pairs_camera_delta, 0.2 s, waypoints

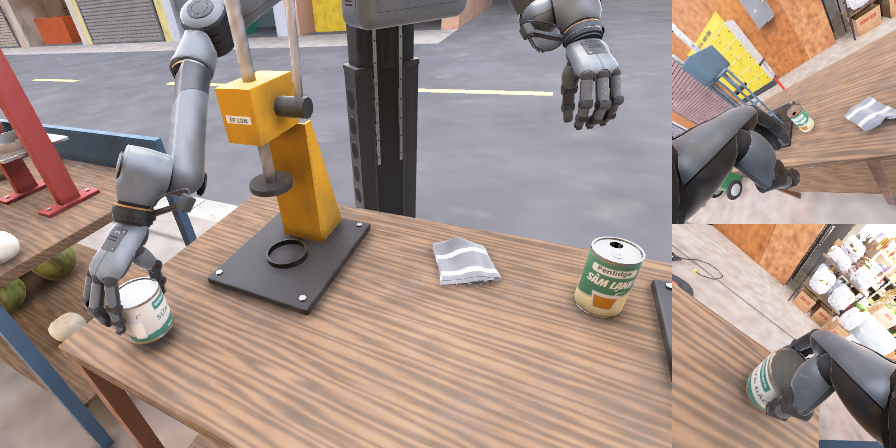R -328 133 635, 10 83 54, -48 52 -71, 67, tips 16 9 124, 28 96 126, 6 89 125, -17 91 121. L 452 -200 708, 9 89 44, 4 -44 90, 40, tips 17 -18 124, 26 -75 125, 6 -75 125, -15 -75 121. Camera 502, -10 -83 -55

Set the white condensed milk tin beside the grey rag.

R: position x=-3 y=-37 z=-14 rotation rx=-0.2 ry=+0.0 rz=-0.1 grip=-15 thumb thumb_x=+4 thumb_y=+39 thumb_z=-8 index index_x=+0 index_y=-11 index_z=+2 middle middle_x=+0 middle_y=-17 middle_z=-2 ring ring_x=+0 ring_y=-2 ring_z=+0 | L: position x=+1 y=-2 z=+1 rotation rx=-0.1 ry=+0.0 rz=+0.0 grip=-1 thumb thumb_x=+0 thumb_y=+0 thumb_z=+0 index index_x=+0 index_y=+0 index_z=+0 middle middle_x=+0 middle_y=-1 middle_z=+0 ring ring_x=-1 ring_y=-1 ring_z=+0
